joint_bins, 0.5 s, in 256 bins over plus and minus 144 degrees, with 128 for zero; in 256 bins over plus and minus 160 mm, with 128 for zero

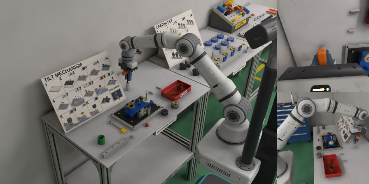R joints -5 42 68 0 70 -81, 714 54 82, 0 0 -100, -100 7 0, 17. Torso joints 404. Camera -320 1263 1081, 51 -64 -57, -78 -62 0

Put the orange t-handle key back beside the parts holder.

128 128 128 128 128 128 81 128
